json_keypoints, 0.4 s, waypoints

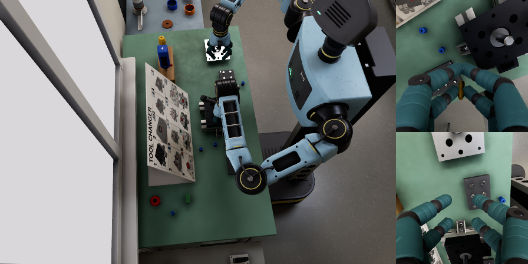R 348 -283 1000, 0 0 -100, -99 16 0, 26, tips 19 -21 131, 19 21 131, -19 21 131, -19 -21 131. L 366 32 995, 0 1 -100, -45 -90 0, 0, tips 19 4 129, 19 -5 130, -19 -10 131, -19 9 131. Base. Camera 482 577 2106, -1 -41 -91, -100 8 -2
{"right": {"points": [348.2, -283.4, 1119.7, 371.1, -286.8, 999.8, 325.9, -279.6, 999.7], "thumb": [18.6, -20.7, 131.3], "index": [18.6, 21.3, 130.7], "middle": [-18.6, 20.8, 131.2], "ring": [-18.6, -20.7, 131.3]}, "left": {"points": [366.7, 31.0, 1115.2, 361.9, 22.9, 995.1, 370.8, 40.8, 995.2], "thumb": [18.6, 4.4, 129.2], "index": [18.6, -5.1, 129.8], "middle": [-18.6, -10.5, 131.1], "ring": [-18.6, 8.8, 131.1]}, "base": [0.0, 0.0, 0.000]}

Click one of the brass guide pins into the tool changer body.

{"right": {"points": [348.2, -283.4, 1119.8, 371.2, -286.7, 999.8, 325.6, -279.5, 999.7], "thumb": [18.6, -20.7, 131.5], "index": [18.6, 22.2, 130.7], "middle": [-18.6, 20.9, 131.2], "ring": [-18.6, -20.5, 131.2]}, "left": {"points": [392.6, -101.2, 1107.4, 387.5, -109.7, 987.3, 397.2, -92.2, 987.4], "thumb": [18.6, -15.1, 116.7], "index": [18.6, 25.8, 106.7], "middle": [-18.6, 24.7, 107.2], "ring": [-18.6, -26.9, 106.2]}, "base": [0.0, -0.1, 0.000]}
